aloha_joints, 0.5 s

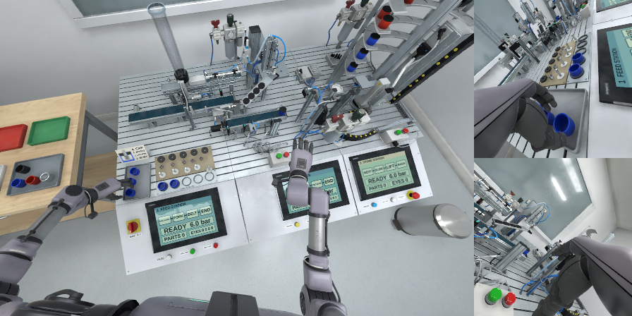R joints -9 6 115 164 35 -167, 523 -217 210, 56 -21 -80, 82 -2 57, 96, tips 15 -12 123, 26 105 124, 5 106 125, -16 106 122, -40 102 103. L joints -26 61 79 110 -36 -73, 298 571 59, 3 -1 -100, -86 51 -3, 49, tips 15 -15 124, 23 -79 125, 5 -79 125, -11 -40 66, -27 -37 59. Torso joints 599. Base. Camera 216 6 886, 36 4 -93, 11 -99 0
[-0.460, 1.065, 1.384, 1.928, -0.636, -1.269, 0.51, 0.015, -0.015, 0.124, 0.023, -0.079, 0.125, 0.005, -0.079, 0.125, -0.011, -0.040, 0.066, -0.027, -0.037, 0.059, -0.153, 0.099, 1.999, 2.857, 0.615, -2.923, 1.00, 0.015, -0.012, 0.123, 0.026, 0.105, 0.124, 0.005, 0.106, 0.125, -0.016, 0.106, 0.122, -0.040, 0.102, 0.103, 0.599, 0.000, 0.000, 0.000]

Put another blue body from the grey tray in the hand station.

[-0.423, 1.026, 1.349, 1.892, -0.664, -1.280, 0.52, 0.015, -0.014, 0.124, 0.023, -0.078, 0.125, 0.005, -0.079, 0.125, -0.011, -0.040, 0.066, -0.027, -0.037, 0.060, -0.153, 0.100, 1.999, 2.857, 0.616, -2.923, 1.00, 0.015, -0.012, 0.123, 0.026, 0.105, 0.124, 0.005, 0.106, 0.125, -0.016, 0.106, 0.122, -0.040, 0.102, 0.103, 0.599, 0.000, 0.000, 0.000]
